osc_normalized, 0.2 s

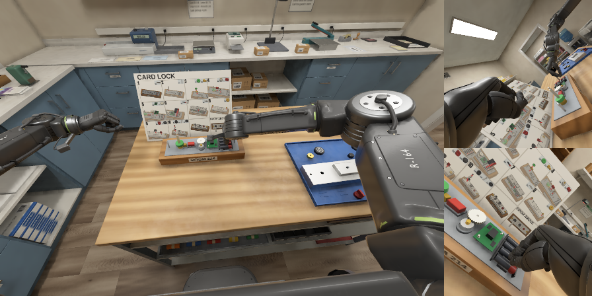R 577 -62 86, 7 0 -100, 100 1 7, 0, tips 12 35 105, 19 40 105, 5 41 105, -8 35 50, -18 34 45. L 597 321 170, 29 -62 -73, -24 69 -68, 0, tips 29 -54 85, 17 -35 54, 4 -34 54, -8 -32 49, -19 -32 46. Base. Head -5 48. Camera 133 -5 545, 66 -6 -75, -9 -100 0

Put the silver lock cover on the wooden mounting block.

[-0.005, -0.055, 0.091, 0.000, 0.000, 0.000, 0.98, -0.001, -0.092, 0.023, 0.016, 0.092, 0.024, 0.007, 0.086, 0.020, 0.000, 0.000, 0.012, 0.000, 0.000, 0.000, 0.000, 0.000, 0.000, 0.000, 0.000, 0.000, 1.00, 0.000, 0.000, 0.000, 0.000, 0.000, 0.000, 0.000, 0.000, 0.000, 0.000, 0.000, 0.000, 0.000, 0.000, 0.000, 0.000, 0.000, 0.000, 0.000, 0.000]
